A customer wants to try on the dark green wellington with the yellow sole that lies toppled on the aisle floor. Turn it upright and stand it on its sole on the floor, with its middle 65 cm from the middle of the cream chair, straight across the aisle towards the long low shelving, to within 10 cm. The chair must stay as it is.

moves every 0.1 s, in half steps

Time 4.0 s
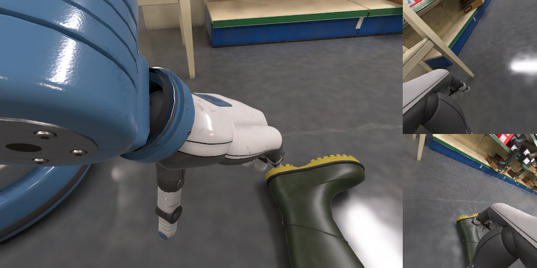C542 R502567297500600500566500575136t521485675i530648677m506649678r482650673l460647646e377500269 L416583463500600500434500425136t521515675i530352677m506351678r482350673l460353646e284529449

R500498500 L500498500
R500502500 L500504500
R500516500e502518501 L499518502e500518500
R498532499e500536500 L497534501e500536500
R497542501e500546500 L498542499e500546500
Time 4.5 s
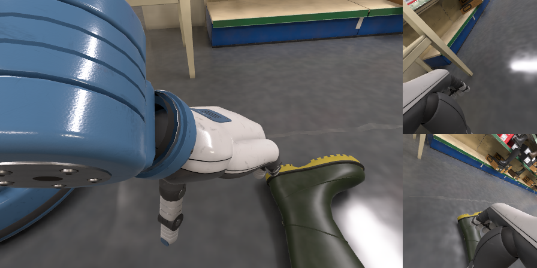C542 R502572297499600500566500575136t521485675i530648677m506649678r482650673l460647646e377504269 L416588464500600500434500425136t521515675i530352677m506351678r482350673l460353646e284533449

R500534500e500542500 L500534500e502542501
R500520500e500528500 L500520500e502528501
hold
hold
hold
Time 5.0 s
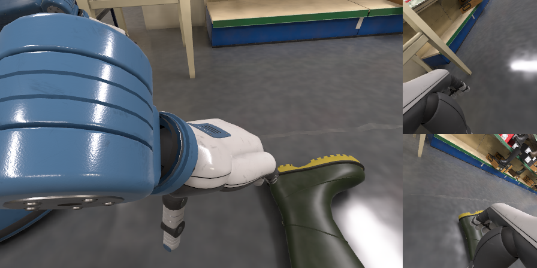C542 R502576297500600500566500575136t521485675i530648677m506649678r482650673l460647646e377510269 L416592463500600500434500425136t521515675i530352677m506351678r482350673l460353646e284539450

hold
hold
R521508507501506498500 L490492504
R545520516501512498500 L477484508
R566530523501516498500 L468478510
R579536528502520496500 L460474512
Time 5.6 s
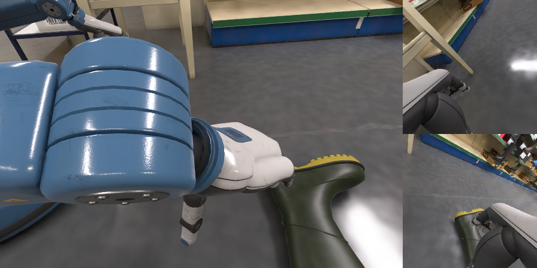C542 R510581300500600501572499570136t521484675i530648677m506649678r482650673l460647646e384513273 L412589465500600501434501425136t521515675i530352677m506351678r482350673l460353646e280539450

R588540532502524494500 L456472512
R590542533502526494500 L456470512
R591546531500526494500 L457470515
R588550532500526494500 L460472514e469494517
R588550532501530492500 L468478510e475494518
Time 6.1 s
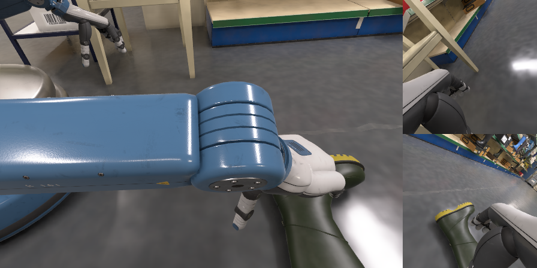C542 R535594309501600504586497551136t521484675i530648677m506649678r482650673l460647646e402521287 L400582468500600501434501425136t521515675i530352677m506351678r482350673l460353646e269537454

R587552531501532492500 L477484508
R583558530501532492500 L488490504
R579562528501534492500e554526594 L496496500
R573562528499534491500e551524597
R564558524499534491500e549516590
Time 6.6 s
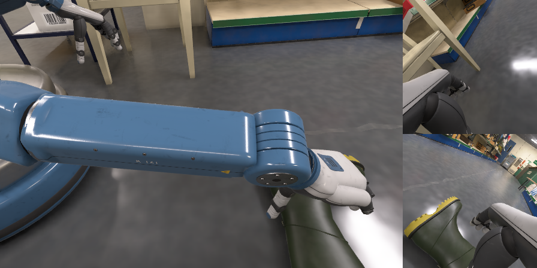C542 R557611316506600506597493523136t521484675i530649677m506649678r482650673l460647646e419527309 L397580469500600501434500425136t521515675i530352677m506351678r482350673l460353646e266536455

R549546518499528491500e539510574
R531534513499520493500e526506556
R514518508498512495500e512504533
Re501504513
R500496500
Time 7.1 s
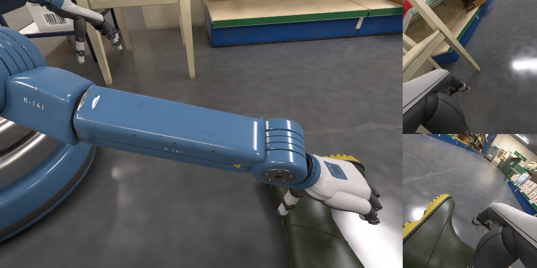C542 R565619319510599506599490507136t521484675i530649677m506649678r482650673l460647646e426528320 L397580469500600501434500425136t521515675i530352677m506351678r482350673l460353646e266536455

hold
R500498500498500499500
hold
hold
R500496500
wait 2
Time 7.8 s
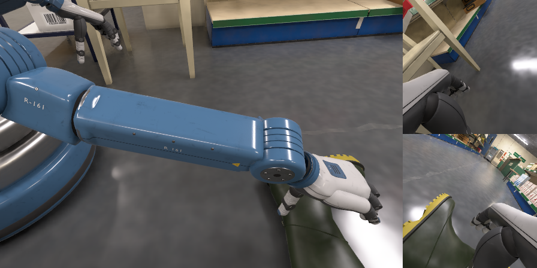C542 R565619319510599505599489507136t521484675i530649677m506649678r482650673l460647646e425529321 L397580469500600501434500425136t521515675i530352677m506351678r482350673l460353646e266536455

R501518503
R502538505
R500552504
R500554500
R500556500
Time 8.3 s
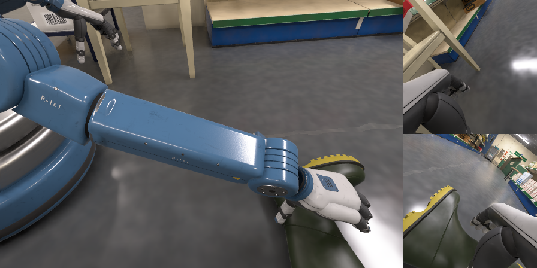C542 R565632320510599505599490507136t521484675i530649677m506649678r482650673l460647646e431526322 L397580469500600501434500425136t521515675i530352677m506351678r482350673l460353646e266536455

R500552500
R498544499
R498532499
R498514499
R500502500
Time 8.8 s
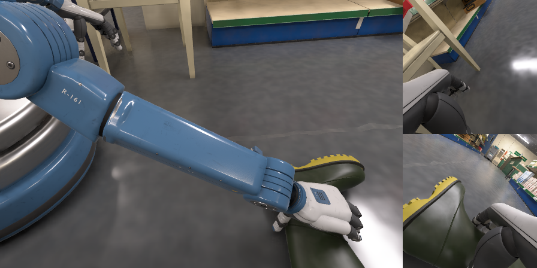C542 R565641320510599505599490507136t521484675i530649677m506649678r482650673l460647646e440522323 L397580469500600501434500425136t521515675i530352677m506351678r482350673l460353646e266536455

hold
hold
hold
hold
R497494501
R497492501
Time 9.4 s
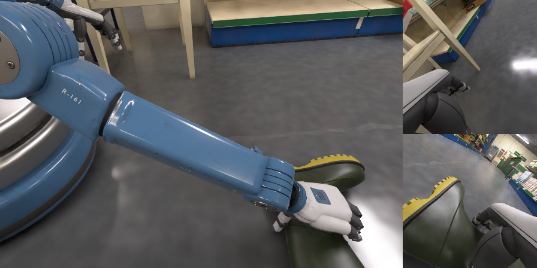C542 R565641320510599505599489507136t521484675i530649677m506649678r482650673l460647646e440522323 L397580469500600501434500425136t521515675i530352677m506351678r482350673l460353646e266536455

hold
R500494500
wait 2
Rt500503501i500497501m500497500r500497500l500498501
Rt500505501i500495501m500495500r500495500l500497502
Rm500495500r500495500
Rt500504501i500495500m500495500r500495500
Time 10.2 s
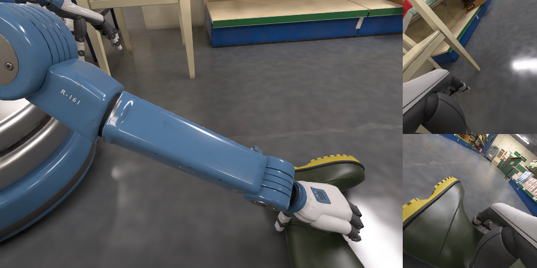C542 R565641320510599505599489507133t522489676i530643678m506644678r482645673l460644647e439522323 L397580469500600501434500425136t521515675i530352677m506351678r482350673l460353646e266536455

Rt500506500i500495500m500495500r500495500l500499501
Ri500495500m500495500r500495500l500498501
Rt500499500i500495500m500495500r500495500l500497502
Rt500498500i500501500m500495500r500500501l500496502
Ri500501500m500495500r500501500l500496502
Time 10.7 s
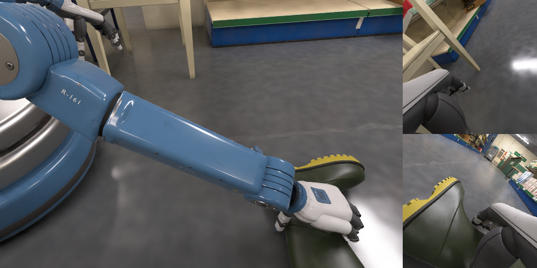C542 R565641320510599505599489507127t522489676i530639678m506637678r482641673l460640650e440522323 L397580469500600501434500425136t521515675i530352677m506351678r482350673l460353646e266536455

Rt500502500i500499500m499500500r500499500l500498501
Rt500513502i500492501m500497500r500499500l500496502
Rt500526504i500486502m500494500r500497501
Rt501536503i500481502m500489500r500495501
hold
Ri499480502m500489500l500498501
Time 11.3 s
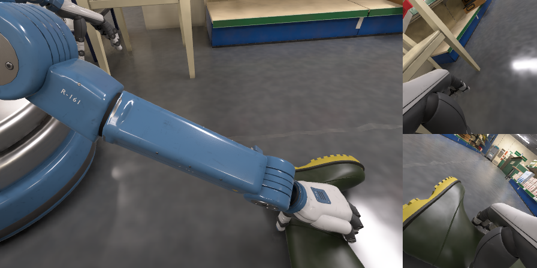C542 R565641320510599505599490507121t522494677i530637678m506636678r482641673l460634652e440522323 L397580469500600501434500425136t521515675i530352677m506351678r482350673l460353646e266536455

hold
Rt500534502
Rl501498501
hold
R497488501500500500500
R492472503498496499500l500499500
R481460509494490498500
R466458520491480496500t498534502l500502499 L497496501
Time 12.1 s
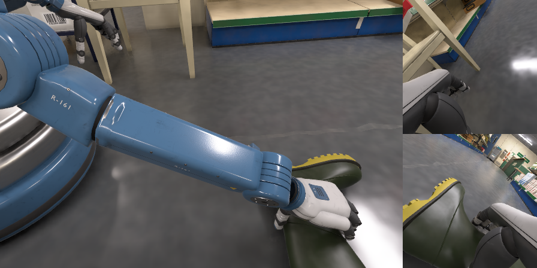C542 R563638321509600503599490511121t523494677i529637678m505636678r482640673l461633652e433525321 L398580469500600500434500425136t521515675i530352677m506351678r482350673l460353646e266536455

R450464527489470495500r501495501l500500501
R440454529489466495500e424520460
R439446531489464495500e425514456
R441448532489464495500e434506449
R441460532490464494500
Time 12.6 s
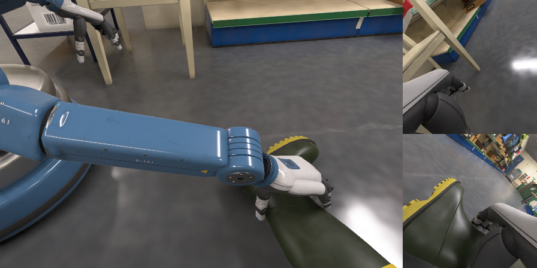C542 R548628328513599492591491541121t522494677i530637678m505636678r482640673l461634652e412530312 L397579469500600500434500425136t521515675i530352677m506351678r482350673l460353646e266536455

R441462532492464494500
R443464533492466494500
R446464532492466492500
R445466534493464491500
R448466532491464490500
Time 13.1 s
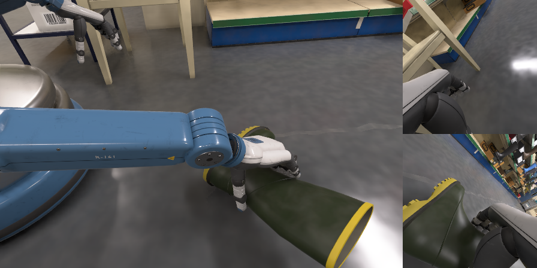C542 R533620335524596486572492569121t522494677i530637678m506636678r483640673l461634653e399528297 L397579469500600500434500425136t521515675i530352677m506351678r482350673l460353646e266536455

R449468533491466490500e476476447
R449468533494466489500e481474447
R449470533496466488500e487468443
R451470534496466488500
R453470535495466487500t497534502m501490500r500496500l500499500
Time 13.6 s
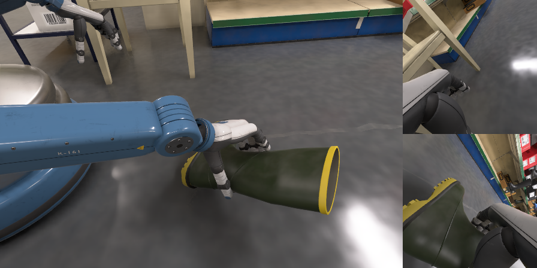C542 R520614344540591487545493589121t522494677i530637678m506636678r483640673l461634653e392521284 L397579469500600500434500425136t521515675i530352677m506351678r482350673l460353646e266536455

R452470537495466485500
R452472538497466486500
R453472539500466485500r500495501l499502499e528448438
R457472541500466485500e540442439
R457474541500466485500e556434439
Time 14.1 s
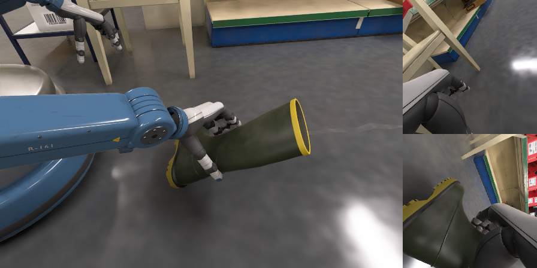C542 R508608355556583496515495599121t522493677i530636678m506635678r483639673l461632653e393510270 L397580469500600500434500425136t521515675i530352677m506351678r482350673l460353646e266536455

R456474543501466483500e576424441
R456476544502466484500e602412442
R459476542502468484500e628404453
R465478537503472486500e639404469
R467480534505474489500e629416486
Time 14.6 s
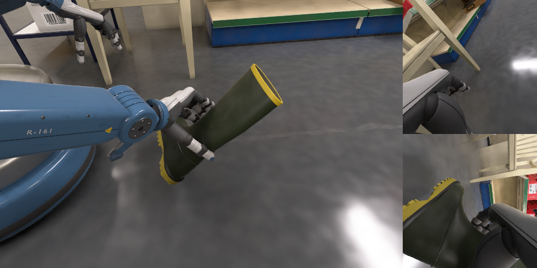C542 R498603367567573513485496599121t522493677i530636678m507635678r483639673l462632653e412492258 L397579469500600501434500425136t521515675i530352677m506351678r482350673l460353646e266536455

R468482536505472487500e630422500
R465480544504468484500e622434514
R459480552507468483500e605450524
R457480552509468484500e589464530
R457480552509466484500
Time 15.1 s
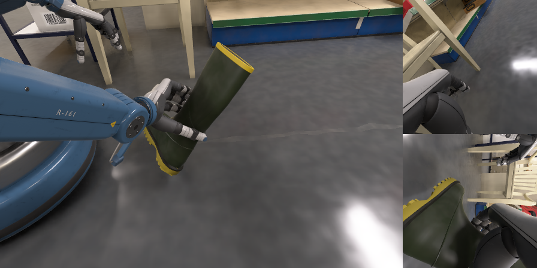C542 R488599380571561535458497591121t523493677i530636678m507635678r483639673l461632653e436480261 L397579469500600501434500425136t521515675i530352677m506351678r482350673l460353646e266536455

R458482554509466484500
R458486559511466485500
R460488561512466486500
R459490563514466486500 L500498500
R458492565514468486500
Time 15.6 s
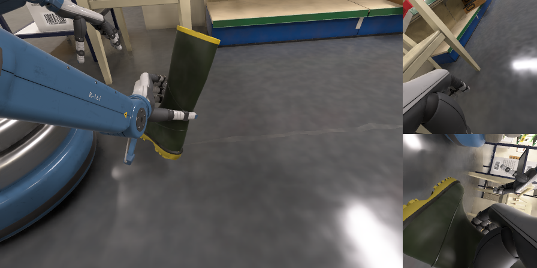C542 R476597397565545561432498573121t523493677i530636678m507635678r483639673l461632653e447481270 L397579469500600501434500425136t521515675i530352677m506351678r482350673l460353646e266536455

R457494567516468487500
R456496570515468489500
R456500570517468490500
R455504572517468490500
R452508575519468491500e520548571
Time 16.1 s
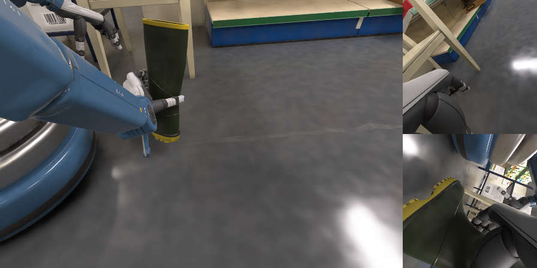C542 R463597416548527583413500550121t523493677i531636678m507635678r483639673l462632653e452491283 L397579469500600501434500425136t521515675i530352677m506351678r482350673l460353646e266536455

R451510577519468491500e515552578
R451514577518470492500e507556583
R452516575519472495500e501558587
R457520567517476496500
R467520553512482498500
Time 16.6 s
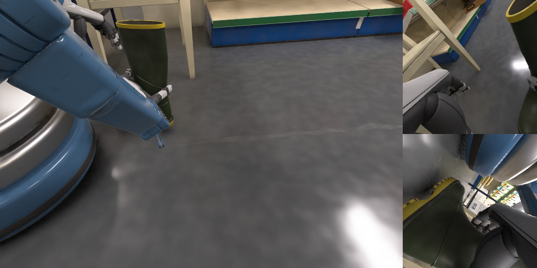C542 R448602436525507597403500525121t523493677i531636678m507635678r483639673l462632653e453506304 L397580469500600501434500425136t521515675i530352677m506351678r482350673l460353646e266536455

R481512535507488499500
R493502517
Rt495535502r500496500l499503499
hold
hold
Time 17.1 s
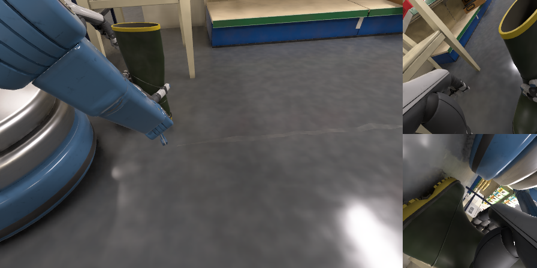C542 R445604440519504598402501519121t522493677i531636678m507635678r483640673l461634652e452509310 L397579469500600501434500425136t521515675i530352677m506351678r482350673l460353646e266536455

Rl499499500
hold
R500494500500500504500r500495501l500501500
Rm499491500l500499501
hold
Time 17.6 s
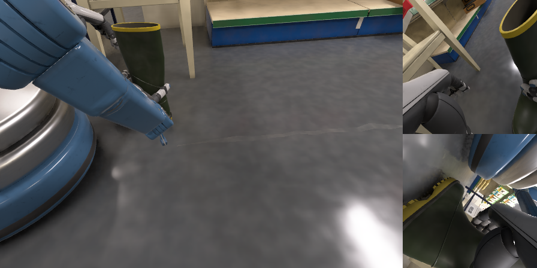C542 R445604440519504598402500519121t522493677i531636678m507635678r483640673l461635652e452509310 L397579469500600500434500425136t521515675i530352677m506351678r482350673l460353646e266536455

Rt497534502l500501500
Rl500498501
R500496500
R498500499r499495501l500499500
R498504499
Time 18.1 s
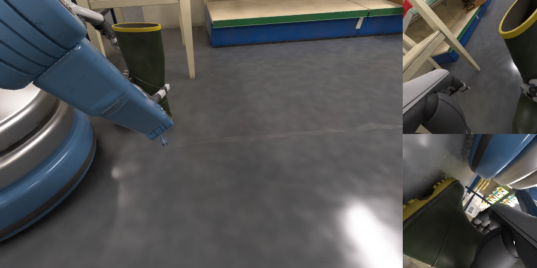C542 R445605440519504598402500519121t522493677i531636678m507635678r483640673l461634653e452510310 L397579469500600501434500425136t521515675i530352677m506351678r482350673l460353646e266536455

R500506500
R500506500
R499504502
R500506500
R500506500
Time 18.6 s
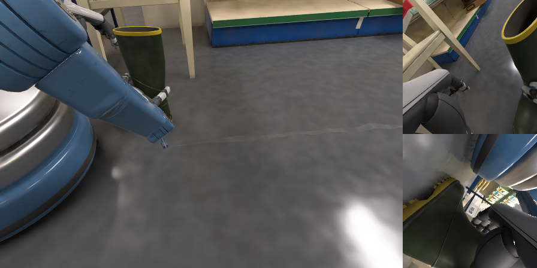C542 R445608440519504598402500519121t522493677i530636678m506635678r483640673l461634652e450511312 L397579469500600501434500425136t521515675i530352677m506351678r482350673l460353646e266536455

R498508499
R500494500499500502500t499534503r500496500l500499501
R498492499
hold
hold
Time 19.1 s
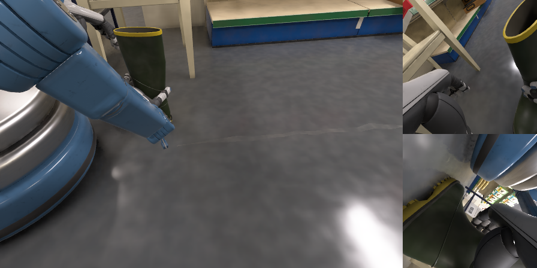C542 R445608440519504598402499519121t522493677i530636678m506635678r483640673l461634652e450512312 L397580469500600500434500425136t521515675i530352677m506351678r482350673l460353646e266536455

R500496500
hold
Rt499533503i499483502r500495501l500498501
R497498501499502497500t499516502i499492501m500496500r500498500l500499500
Rt500499500i500500501m500500501r500501500l500501500
Ri500501500m500501500
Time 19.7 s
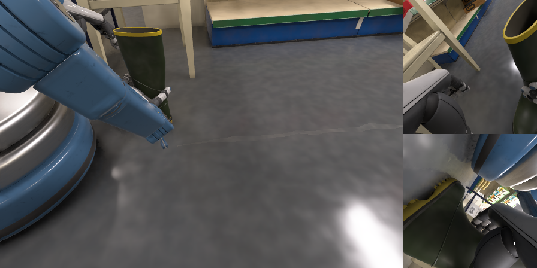C542 R445608440520504598402500520125t523491676i530638678m506636678r483640673l460634652e450512312 L397579469500600501434500425136t521515675i530352677m506351678r482350673l460353646e266536455

R500498500t499500500m500501500l501499501
Rt499501501i501500500m500501500r500501500l500501500
Rt499500500i500501500m500502500r500502500l500502499
Rt499496499i500506500m500506500r500506500l500505498
Rt500495498i500509499m500511499r500508500l500510495
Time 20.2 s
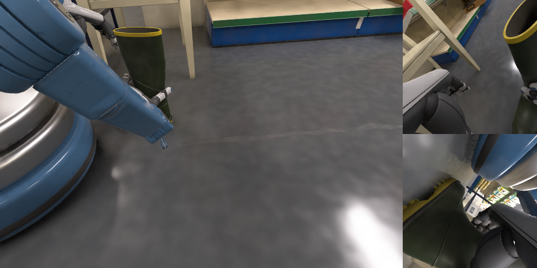C542 R445608440520504598402500520133t521488676i530643678m506640678r483645673l461638651e450512312 L397579469500600501434500425136t521515675i530352677m506351678r482350673l460353646e266536455

Rt500494499i500507499m500510500r500507500l499511494
Rt500497499i500504499
hold
Rm500501500l500501500
hold
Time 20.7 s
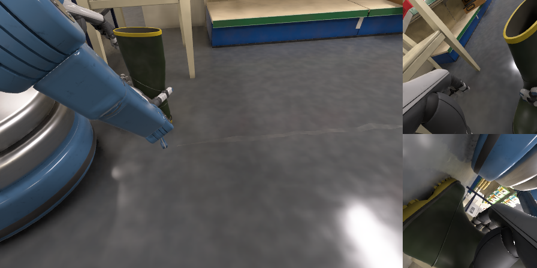C542 R445608440520504598402500520136t522484675i530649677m506649678r482650673l460648645e450512312 L397579469500600501434500425136t521515675i530352677m506351678r482350673l460353646e266536455

Rl501499501
Rl501500500
hold
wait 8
R498494490
R494490474
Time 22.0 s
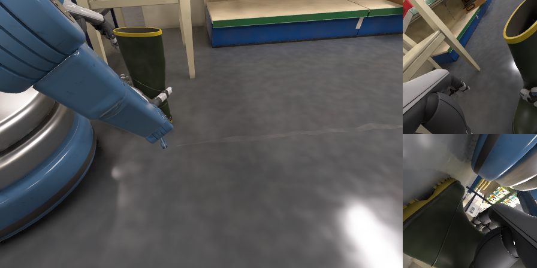C542 R445608440520505598402500520136t521484675i530649677m506649678r482650673l461647646e450511311 L397579469500600500434500425136t521515675i530352677m506351678r482350673l460353646e266536455

R490482455
R488474441
R485462431
R485452427
R486444429
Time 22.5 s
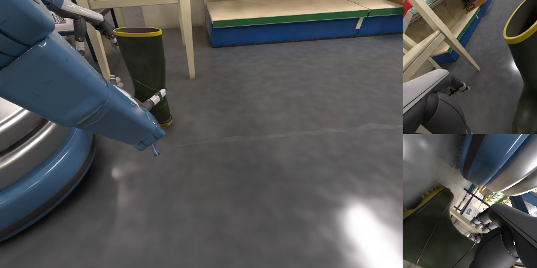C542 R442600424520505598402500520136t521484675i530649677m506649678r482650673l461647646e452502296 L397579469500600500434500425136t521515675i530352677m506351678r482350673l460353646e266536455

R486440434
R487442443
R490450455e516452466
R494466474
hold
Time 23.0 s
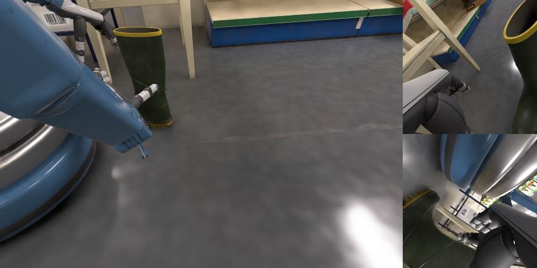C542 R439587410520506598402500520136t521484675i530649677m506649678r482650673l461647646e456488283 L397579469500600500434500425136t521515675i530352677m506351678r482350673l460353646e266536455

R499496497
hold
R500498500
hold
hold
